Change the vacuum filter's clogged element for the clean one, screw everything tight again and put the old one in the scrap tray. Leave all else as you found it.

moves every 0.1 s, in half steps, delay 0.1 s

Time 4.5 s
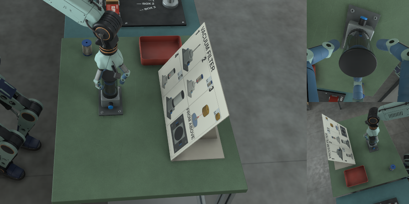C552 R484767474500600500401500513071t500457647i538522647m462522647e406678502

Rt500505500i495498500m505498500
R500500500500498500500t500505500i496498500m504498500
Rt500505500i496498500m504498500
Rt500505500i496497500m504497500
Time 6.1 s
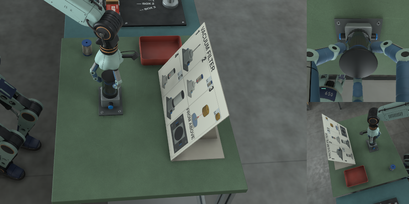C552 R484767475500600500470500405052t500467646i530517646m470517646e406679503

R501498498500398500500
R501498498498398499500
R501498498501398498500
R501498498501396498500
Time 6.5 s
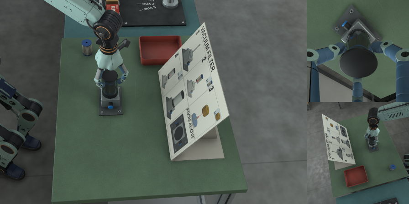C552 R484767475500600500545500411052t500467646i530517646m470517646e406678503

R503498497500396500500
R501498498500396500500
R503498500501398498500
R503498500501396498500
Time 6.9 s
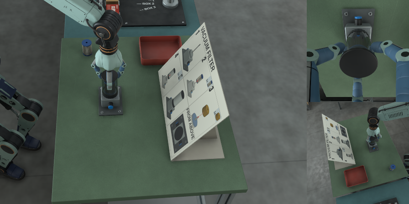C552 R484767475499600500595501468052t500467646i530517646m470517646e406678503

R503498500501394498500
R503498500500396500500
R503498500498396499500
R502498501501398498500
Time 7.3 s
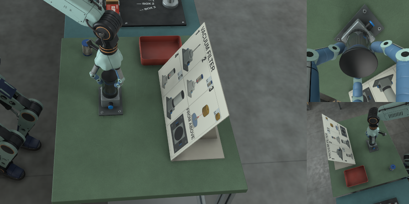C552 R484767474500600500589501545052t500467646i530517646m470517646e406678503

R502498501501396498500
R502498501500398500500i471484486m531487486
R502498501500396500500
R502498501500396500500
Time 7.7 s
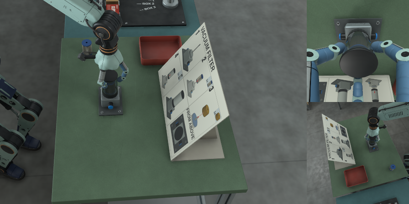C552 R484766474500600500533500594052t500467646i530517646m470517646e406678503

R500498503501396498500
R500498503501398498500
R499498502500396500500
R499498502498396499500
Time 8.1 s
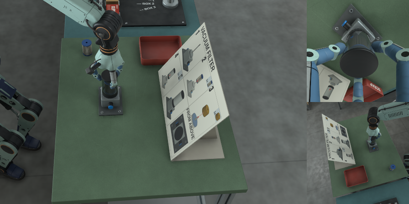C552 R484766474500600500456500590052t500468646i531517646m471518646e406678502

R499498502500404500500t500523491i470484485m530486486
R499498502500442500500
hold
R497498500501496498500
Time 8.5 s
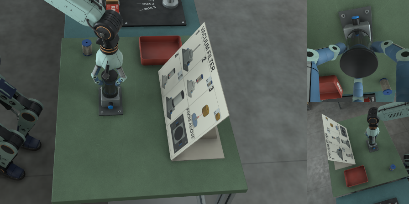C552 R484766474500600500415500553052t500468646i531517646m470518646e406679503

hold
hold
R499498502500502500500t500518494i476488490m524489491
R497498500500504500500t500506498i491496498m508496498
Rt500499500i501500500m499500500
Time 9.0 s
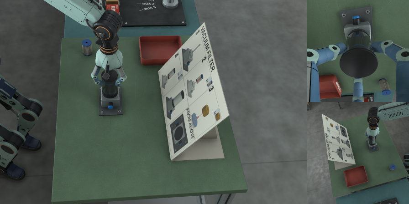C552 R484766475500600500415500553052t500468646i531517646m470518646e406678503

R497500500500510500500t500497500i502502500m497502500
R500500500500548500500t500496500i503502500m497502500
R500500500500590500500m498502500
R500500500502610501500m499501500
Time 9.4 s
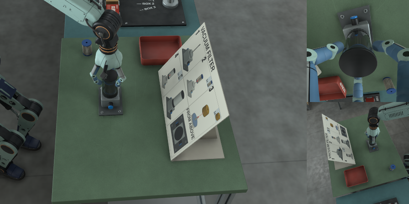C552 R484766475500600500424500565059t500463646i533518646m467519646e406678503

R500500500502612501500t500499500
R500500500499610502500t500499500i500501500m499500500
R500500500499610502500t500499500
R500500500500610500500t500499500
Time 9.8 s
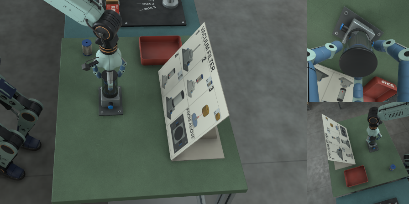C552 R484766474500600500497500600062t500461646i534519646m467520646e406678503

R500500500500610500500
R500500500502608501500t500499500
R500500500502610501500
R500500500500612500500
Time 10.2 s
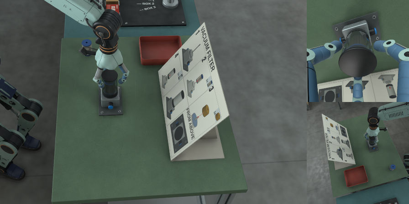C552 R484766475500600500572500569063t500461646i534520646m466520646e406678503

R500500500500610500500
R500500500500610500500
R500500500500610500500
R500500500500612500500
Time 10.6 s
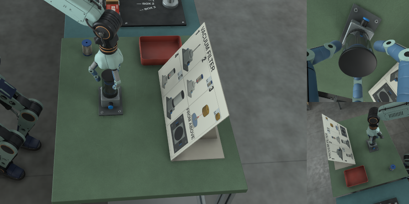C552 R484766475500600500600500493063t500460646i534520646m466520646e406678503

R500500500502612501500
R500500500502610501500
R500500500500608500500
R500500500499610502500
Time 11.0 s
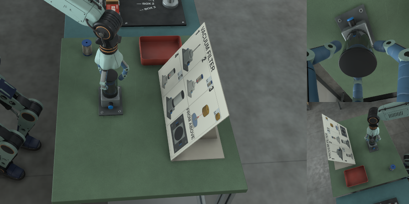C552 R484766475500600500561500421063t500460646i534520646m466520646e406678503

R500500500500610500500
R500500500500610500500
R500500500500610500500
R500500500500610500500
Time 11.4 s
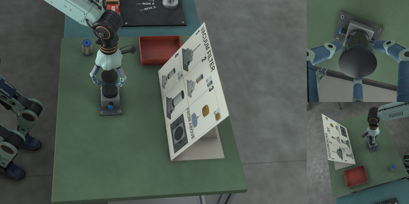C552 R484766475500600500482500402063t500460646i534520646m466520646e406678503

R500500500500608500500
R500500500500610500500
R500500500502610501500
R500500500500610503500
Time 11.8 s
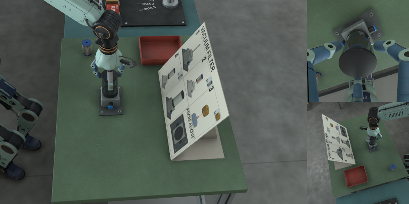C552 R484766475500600500415500447063t500460646i534520646m466520646e406678503

R500500500499602502500
R500500500500566500500
hold
R500500500
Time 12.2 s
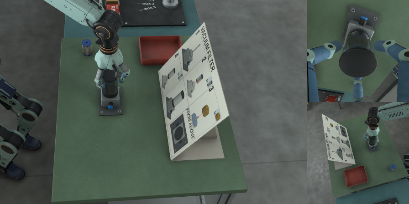C552 R484766475500600500401500513063t500460646i534520646m466520646e406678503

hold
Rt500505500i496498500m504498500
hold
R500500500500498500500i496498500m504498500
Ri499499500m499500500
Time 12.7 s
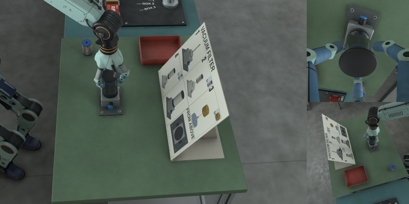C552 R484766475500600501401500514057t500464646i532519646m468518646e406678502

R500500500500490500500t500508498i490494497m510494497
R500500500498452499500t500516495i480488492m520488492
R500500500498412499500t500522492i473484487m528484487
R500498500500394500500i474484488m527485488
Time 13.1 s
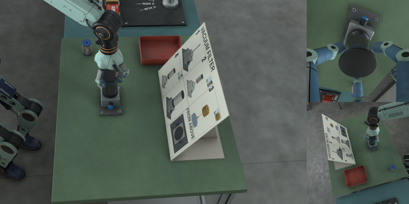C552 R484766475500600500400500497053t500466646i529518646m469517646e406678503

R500498500500390500500
R500498500500388500500
R500498500500390500500
R500498500500388500500
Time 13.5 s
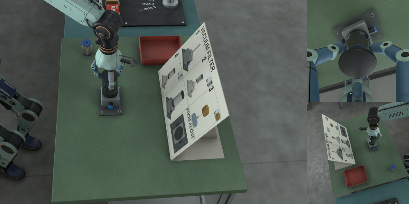C552 R484766475500600500433500426052t500466646i529517646m470517646e406678503

R500498500501388498500
R500498500501392498500
R500498500500390500500
R500498500500388500500
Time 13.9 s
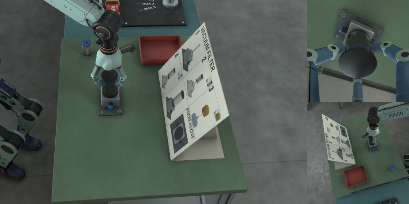C552 R484766475500600500510500401052t500466646i529517646m470517646e406678503

R500498500501390498500
R500498500501390498500
R500498500500390500500
R500498500500392500500
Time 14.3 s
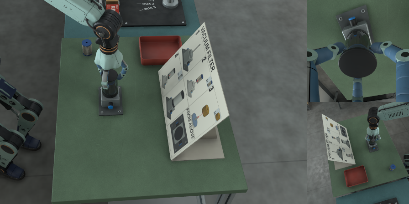C552 R484766475500600500581500442052t500466646i529517646m470517646e406678503

R500498500501390498500
R500498500501388498500
R500498500500388500500
R500498500500390500500
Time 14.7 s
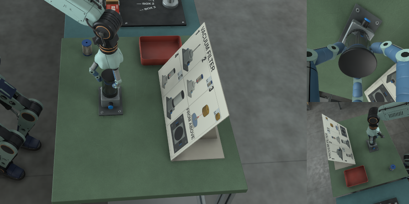C552 R484766475500600500598500521052t500466646i529517646m470517646e406678503

R501498498501390498500i476484488m527486488
R501498498501392498500
R500498500500390500500
R500498500500390500500
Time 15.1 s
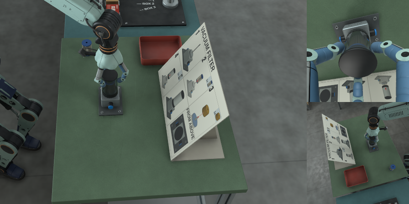C552 R484766475500600500550500587052t500466646i530517646m471517646e406678503

R500498500500390500500
R500498500501388498500
R500498500501390498500
R500498500500392500500
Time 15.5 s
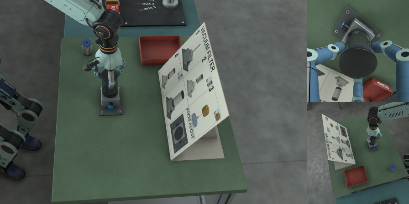C552 R484766475500600500469500595052t500466646i530517646m471518646e406678503

R500498500500398500500
R500498500500436500500
hold
R500498500500496500500i474485488m525485488
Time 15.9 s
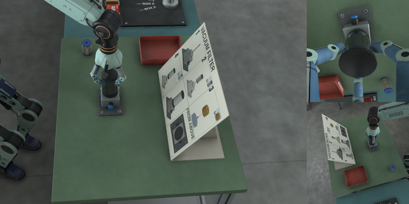C552 R484766475500600500416500554052t500466646i530517646m471518646e406678503

hold
hold
R500498500500502500500t500516495i480488493m520488493
Rt500505498i493496498m507496498
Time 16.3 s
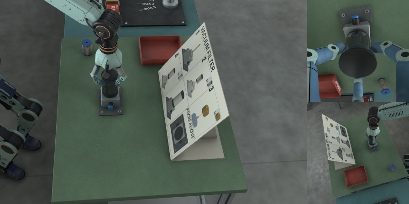C552 R484766475500600500415500552052t500466646i529517646m470517646e406678503

R500500500500502500500t500499500i501500500m499500500
R500500500500510500500t500497500i502501500m497501500
R500500500500548500500t500497500i502502500m497501500
R500500500500590500500
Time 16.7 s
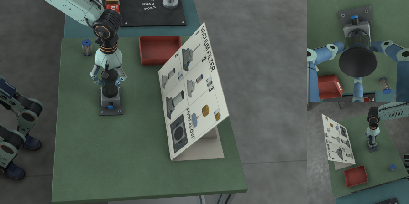C552 R484766475500600500417500556057t500464646i532518646m468519646e406678503

R500500500500608500500m499500500
R500500500502610501500t500499500i501501500m500501500
R500500500502608501500m499501500
R500500500499610502500i502500500
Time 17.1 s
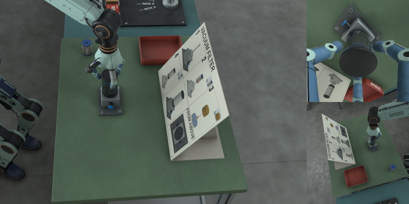C552 R484765475500600500476500597060t500462646i533519646m467519646e406678503

R500500500499612502500t500499500i501500500
R500500500500610500500
R500500500500610500500
R500500500500610500500
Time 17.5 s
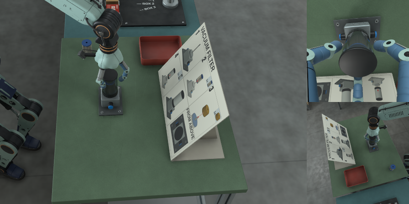C552 R484765475500600500556500583062t500461646i534519646m466520646e406678503

R500500500502610501500
R500500500502612501500
R500500500500608500500
R500500500500608500500
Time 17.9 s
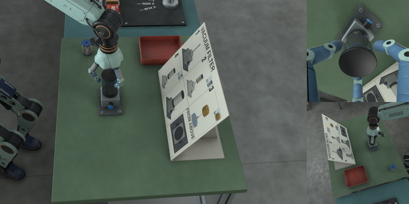C552 R484765475500600500599500513063t500460646i534519646m466520646e406678503

R500500500500608500500
R500500500500610500500
R500500500500610500500
R500500500500612500500
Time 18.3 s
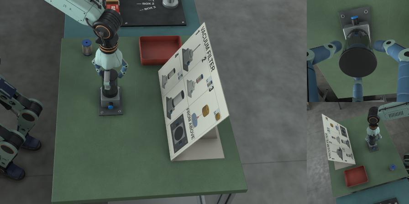C552 R484765475500600500577500436063t500460646i534519646m466520646e406678503

R500500500500610500500
R500500500500608500500
R500500500502610501500
R500500500502610501500
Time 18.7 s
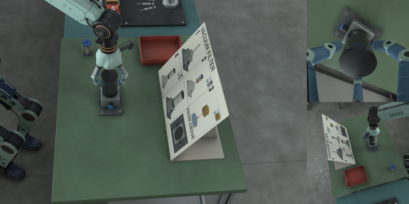C552 R484765475500600500504500400063t500460646i534519646m466520646e406678503

R500500500500612500500
R500500500499610502500
R500500500499610502500
R500500500500610500500
